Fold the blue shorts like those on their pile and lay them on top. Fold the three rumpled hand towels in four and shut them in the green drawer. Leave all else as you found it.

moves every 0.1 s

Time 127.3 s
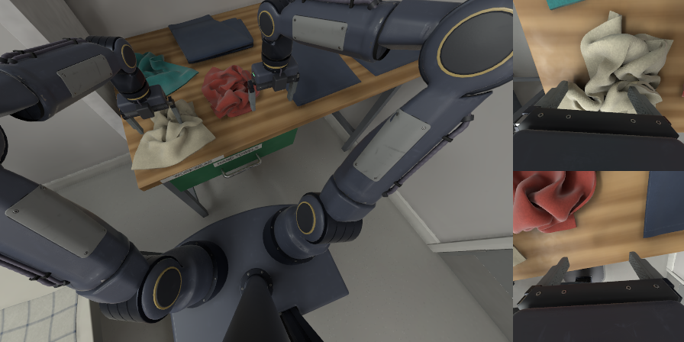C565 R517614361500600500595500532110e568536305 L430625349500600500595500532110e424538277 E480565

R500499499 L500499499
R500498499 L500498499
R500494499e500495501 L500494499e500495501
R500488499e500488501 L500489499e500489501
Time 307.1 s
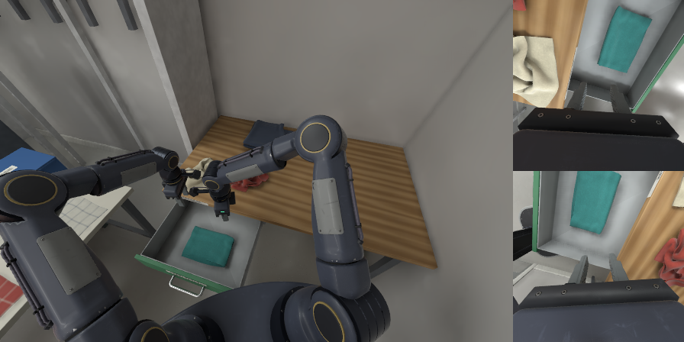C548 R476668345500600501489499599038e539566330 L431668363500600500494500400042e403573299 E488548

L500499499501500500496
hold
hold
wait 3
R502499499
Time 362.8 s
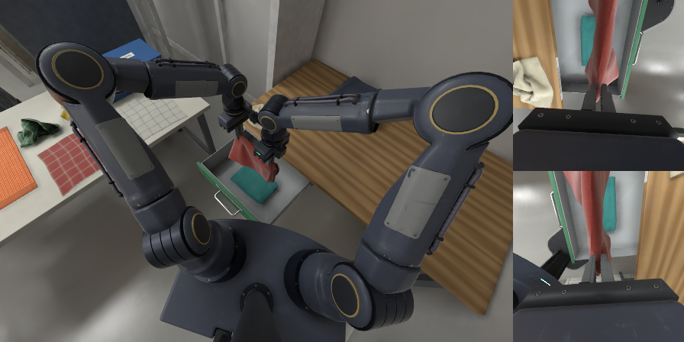C562 R517646337499600501572500569008e575551299 L489646366501600499428500431007e430555325 E515562

hold
hold
hold
hold
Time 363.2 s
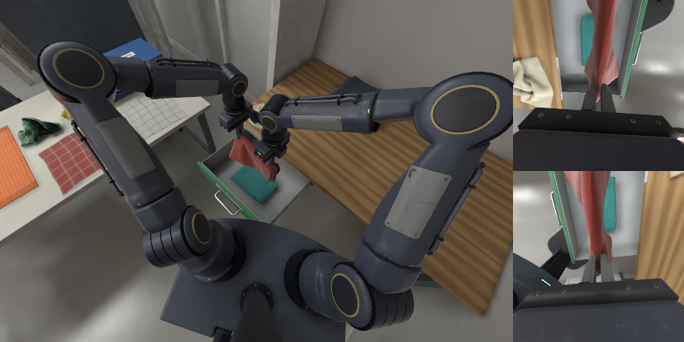C562 R517646337499600501572500569008e576551299 L489646366501600499428500431007e430555325 E515562

hold
hold
hold
hold
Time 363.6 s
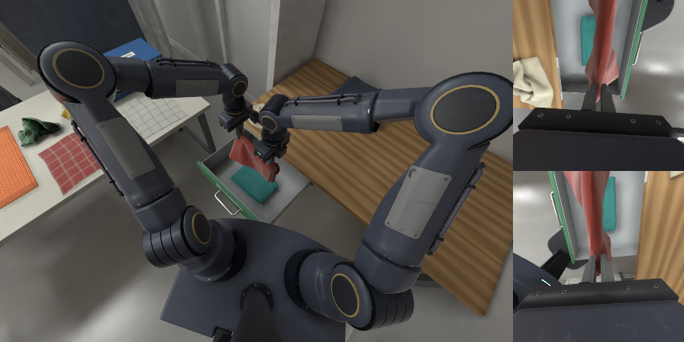C562 R517646337499600501572500569008e576551299 L489646366501600499428500431007e430555325 E515562

hold
hold
hold
hold
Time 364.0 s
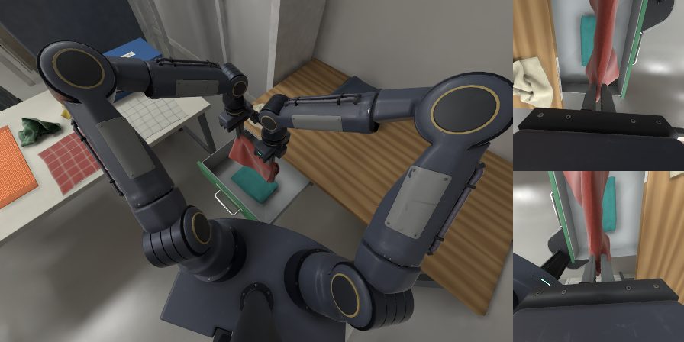C562 R517646337499600501572500569008e576551299 L489646366501600499428500431007e430555325 E515562

hold
hold
R500500499 L500500499
R499504498499500502500 L498505498499500502500
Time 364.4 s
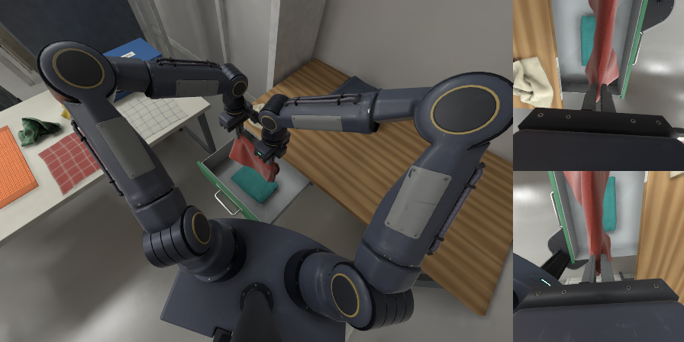C562 R517646337499600501572500569008e575551299 L489646366501600500428500431007e430555325 E515562

R496510496497500503500 L495512497497500503500
R494517494495500505500 L493520495496500505500
R493522494493500506500 L491525494494499507500
R492525493493499507500 L491528494493499508500
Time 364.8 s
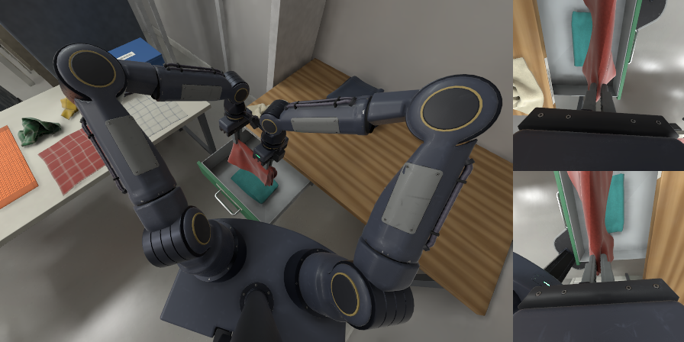C562 R514653335493600495572509568007e576556303 L486654364494600494428491431007e432559330 E515562

R492526493493499507500 L491529494493500508500
R493527494492500507500 L492529494494500508500
R494528495492500508500 L493530495494500508500
R495528495492500508500 L494529495493500508500
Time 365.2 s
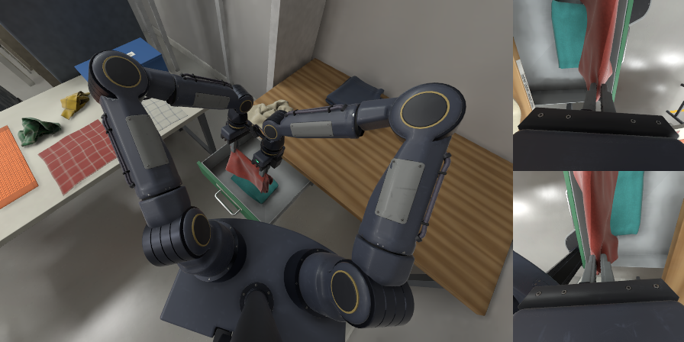C562 R511663334485598486571521567007e578565310 L483665363485598485429479433007e436567337 E515562

R495528495492500508500 L494529495492500508500
R495529495492500508500 L494529496492500508500e513529520
R496528496493500508500 L495529497493500508500
R496529496492500508500e512540513 L495530497493500508500
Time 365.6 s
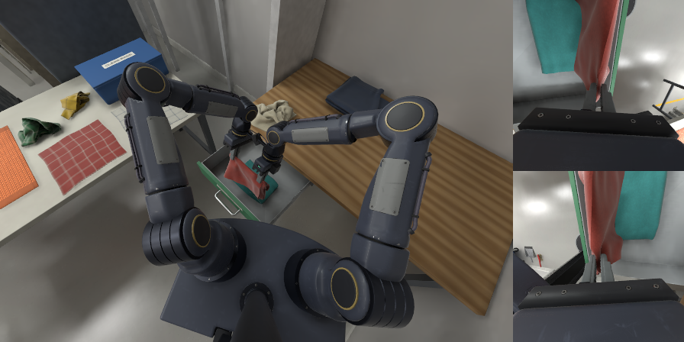C562 R508677332473593475567537564007e581578316 L481680361473593473433462436007e442578345 E515562

R498529496492500508500 L496528497493500508500
R499524497494500507500 L498521497495500507500
R499516498496500505500 L498514498497500505500
R500509498 L499508498498500503500
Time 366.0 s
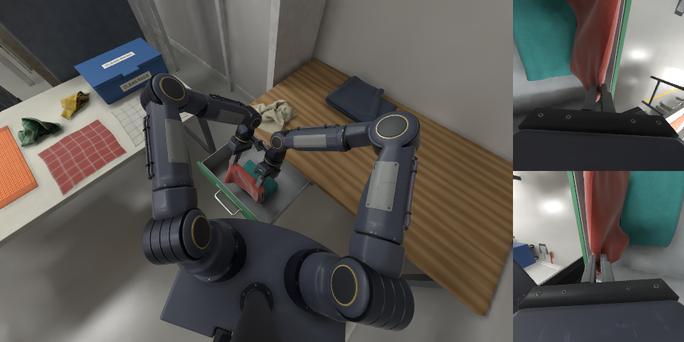C562 R507687332464587467563549561007e585591319 L479689360465587466437451439007e448587349 E515562

L499502499
hold
hold
hold
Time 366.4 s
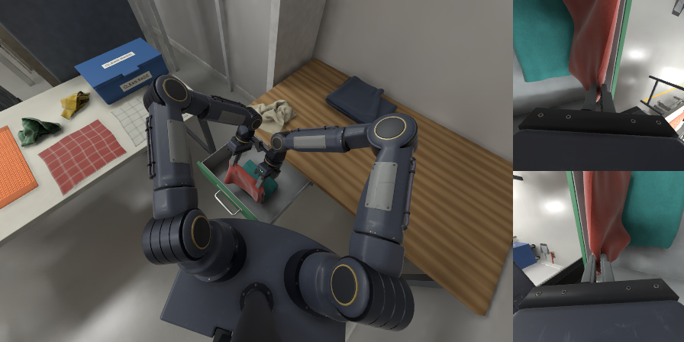C562 R507687332464587467563549560007e585592320 L479690360464587466437450440007e448588350 E515562

hold
hold
hold
hold
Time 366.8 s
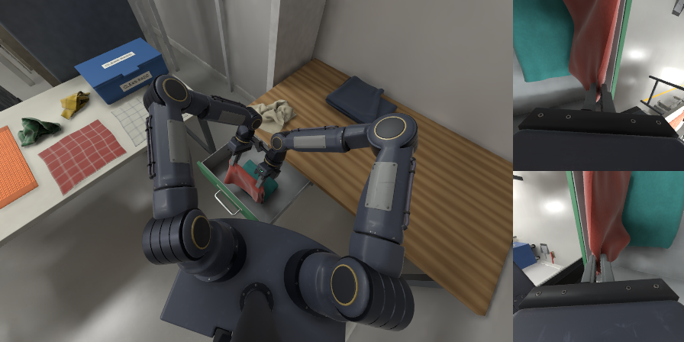C562 R507687332464587467563549560007e585592320 L479690360464587466437450440007e448588350 E515562

hold
hold
hold
hold
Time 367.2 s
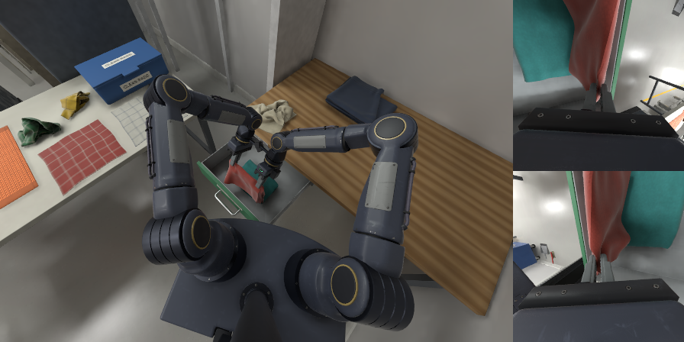C562 R507687332464587467563549560007e585592320 L479690360464587466437450440007e448588350 E515562

R500501498499499500500 L498501497500499501500
R500504498499498501500 L495504495500497501500
R500508499498495501500 L492508492499495501500
R501510500498493501500 L492510491499494501500
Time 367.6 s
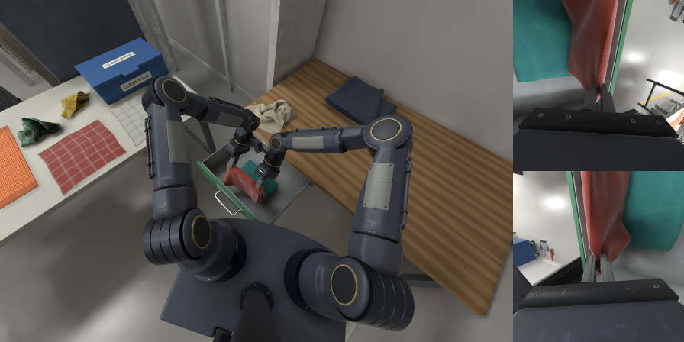C562 R507689332464586465560550562007e584595320 L477692358465586464440450438007e447589350 E515562

R501513499498491502500 L493513492499492502500
R502514500498491502500 L496514494498491502500
R505513502 L502513500
R507511505499499501500 L507510506499499501500
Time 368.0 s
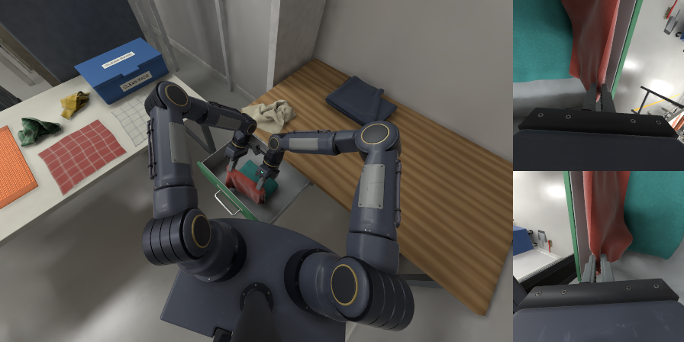C562 R508695332467585459553553566007e582602322 L476697357467585459447447434007e447594351 E515562

R509509507499502501500 L511508510499502502500
R511507507 L512507511500502501500
R511505508501502500500 L512505511501503500500
R510504508502503499500 L512504512502503499500
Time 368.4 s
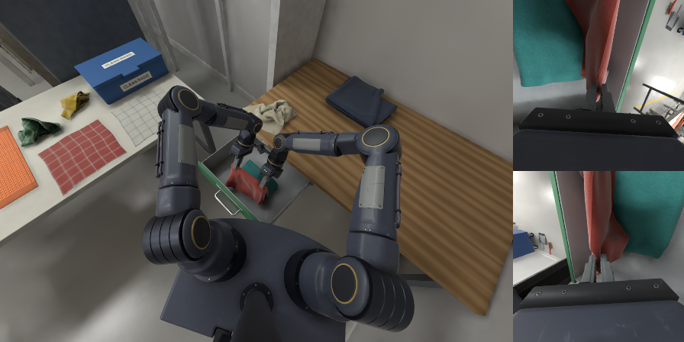C562 R512699336465585460555553564007e584604322 L481701362465585460445447436007e452598353 E515562

R511503509502503498500 L513503513502503499500
R511503509502503498500 L513504513503503498500
R511504509503503498500 L513504513504503498500
R511505509504503497500 L513505512504503497500e507510502
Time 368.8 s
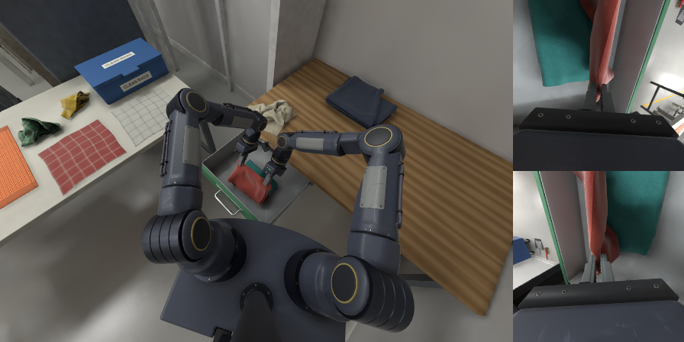C562 R516701340466587465560549564007e586604321 L487703368467587465440451436007e457601353 E515562

R511506509504503496500 L513507512504503496500
R510507508504503495500 L511507512505503496500
R509506506504502496500 L510506510505502497500
R507504504503501497500 L508504507503502497500
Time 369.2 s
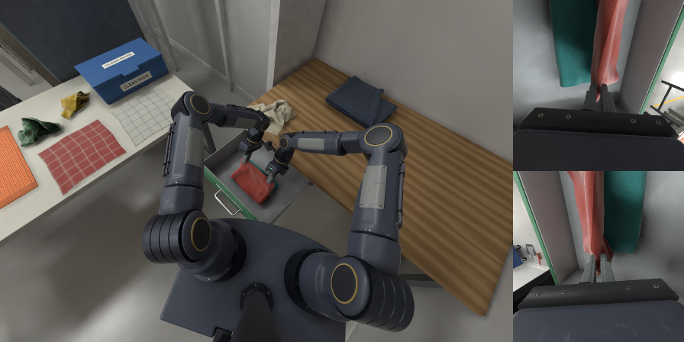C562 R520703344469591471564542564007e585602321 L492706372470591470436458436007e459604354 E515562

R504502502502501498500 L504502504502501498500
hold
hold
hold
R502500501501500498500 L501500502502501499500
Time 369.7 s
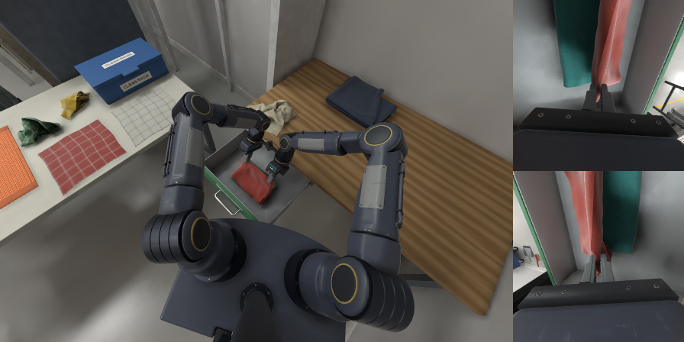C562 R521704344470591472565541564007e585602321 L492706373471591471435459436007e459604354 E515562

R505502504503500497500 L504503505503501497500
R507506508505501495500e494499502 L507506508505501495500
R508509509507501493500e493498502 L508509510507501494500
R509511509508501492500e488495503 L509511510508501493500
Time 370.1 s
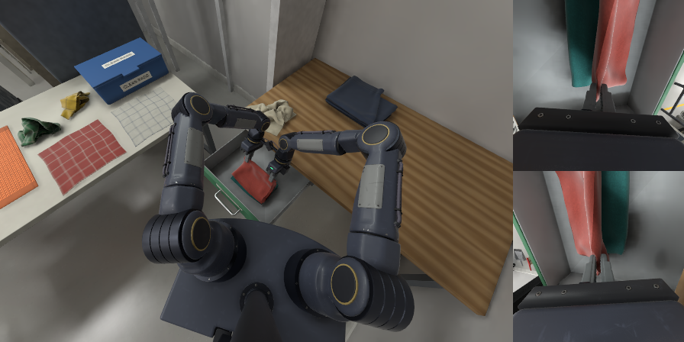C562 R523706348476594478568533566007e583601322 L495709376476594477432467434007e458605354 E515562

R509512508508500492500e486494503 L509512509508500492500
R508513508508500491500e482495504 L509513508509500491500
R507514507509500491500 L507514507509500491500
R506515505509500491500 L506515505509500491500
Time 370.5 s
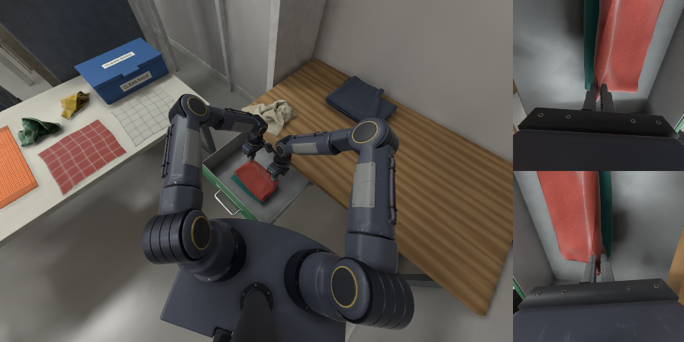C562 R526711351486598487571520568007e577599323 L498714379486598487429481432007e456606354 E515562

R506515504508500492500 L504516504508500492500
R504512502506500494500 L502512503506500494500
R503509500505500495500 L502509501505500495500
hold
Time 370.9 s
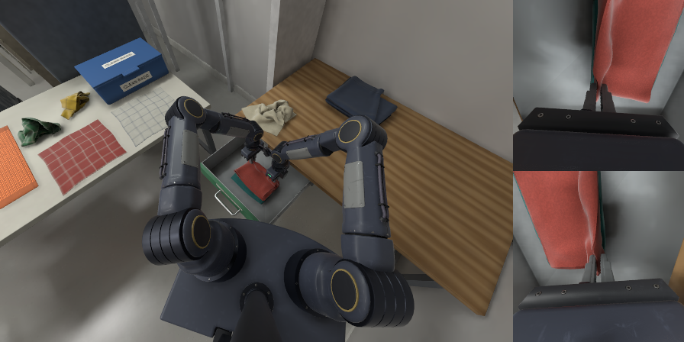C562 R528717353495600497572506569007e569598324 L500720381496600496428494431007e453608354 E515562

hold
R501499499
hold
R501500499500500499514 L500500500501500500503
R501500499500500499503
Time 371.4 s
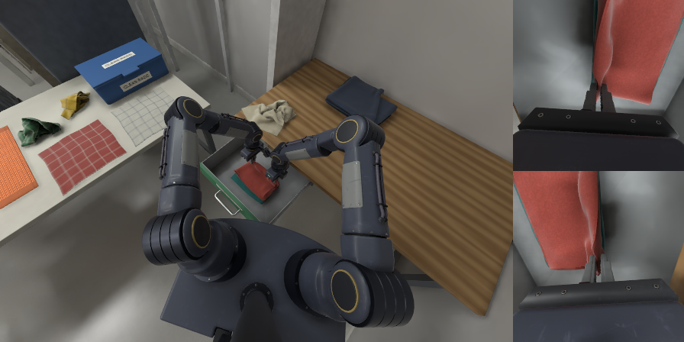C562 R528718353497600498572504569007e568598325 L500721381498600497428496431007e452608354 E515562

R501499499501500499512 L500500500501500499512
hold
R501499499501500499519 L500499500501500499522
R500499500501500499500
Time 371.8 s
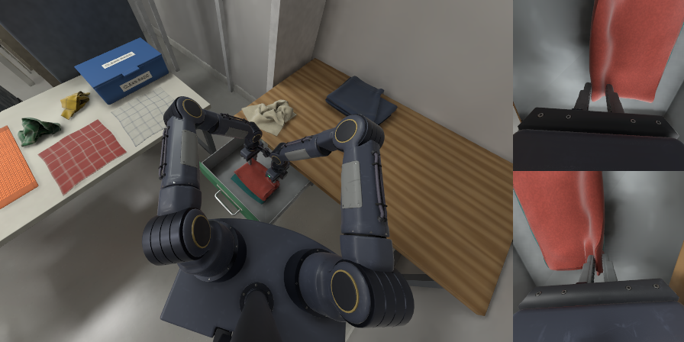C562 R529718353498600499572503569014e568597325 L500721382499600498428497430026e452608353 E515562

R500499500501500499518 L501498499501500499509
R500499500501500499500
R500499500501500499509 L500498499501500500510
L501499500501500500500
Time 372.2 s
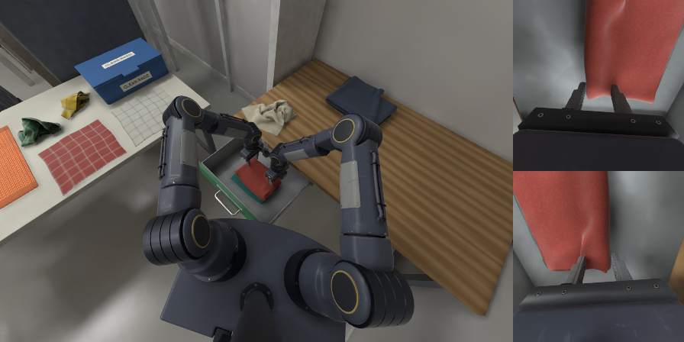C562 R528718353500600500572500569048e566597325 L500720382499600499428499431048e452607353 E515562

R501499499 L501498500501500499500
hold
hold
R500499499
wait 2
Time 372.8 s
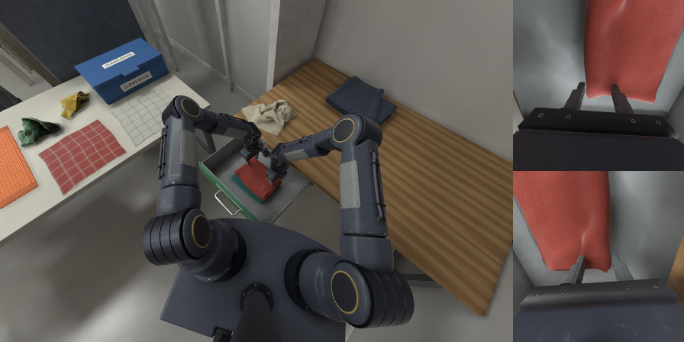C562 R529718353500600500572500569048e566596325 L500720382500600500428500431048e451607353 E515562

hold
hold
L501499498
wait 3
R500493499 L500493499
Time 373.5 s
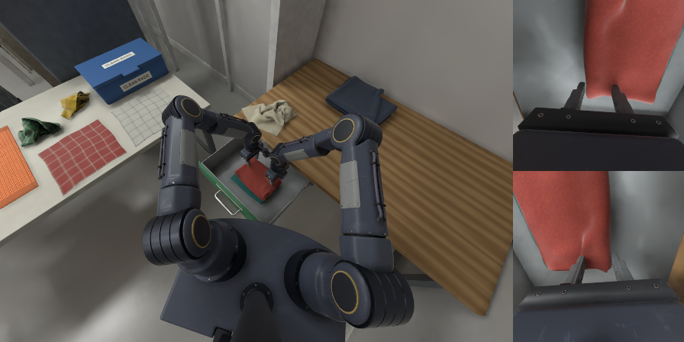C562 R529718353500600500572500569048e566596324 L501720381500600500428500431048e451607353 E515562

R500485499 L500486499
R500476499 L501477499
R501471499 L501472499e494482497
R500468499 L500468500e492480496
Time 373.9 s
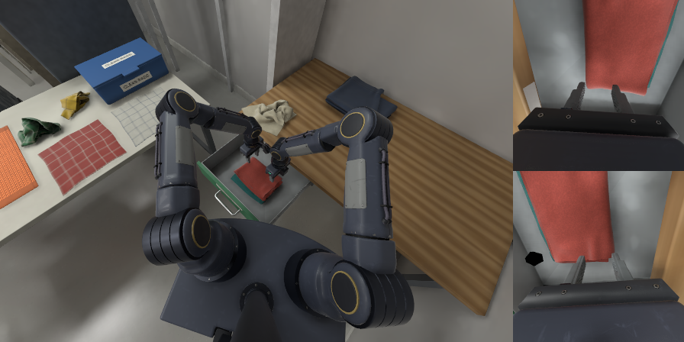C562 R529708353500600500572500569048e568589323 L501710382500600500428500431048e450601353 E515562

R499468499500499500503 L499467500500500500503e493481496
R499470498 L498468500e492481495
R500471498 L497468501500500500497e492480494
R500471497500500500495 L495469502e492482494
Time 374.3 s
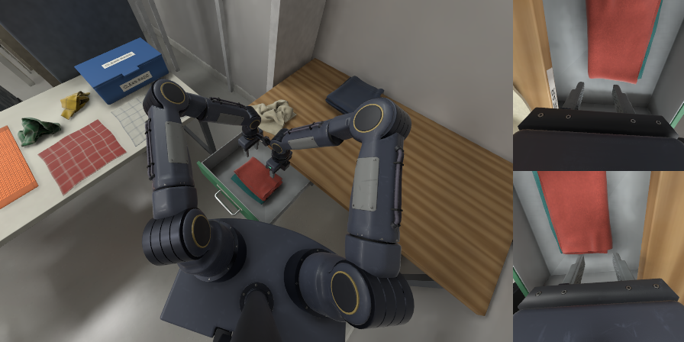C562 R528695353500600500572500570051e570580319 L500697382501600500428500430051e446592350 E515562

R500472498500500500494 L494469503500500500493e492483494
R499472497 L493469504e491484493
R499474497500500500504 L492471503e492485493
R499479498 L493476502e493489494
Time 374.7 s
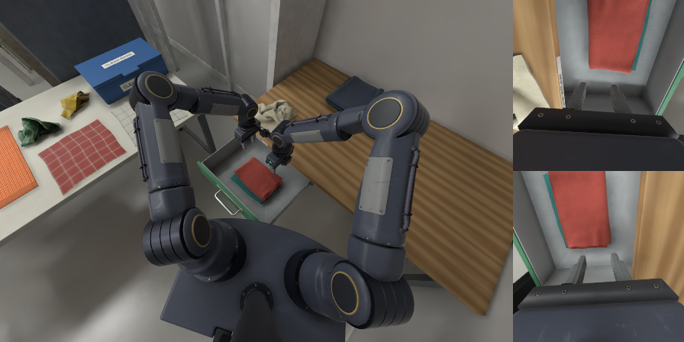C562 R528684352500600501572500569045e572573316 L496685384501600500428500431044e442584347 E515562

R500485498 L495481502
R500492498 L498490501
hold
hold
hold
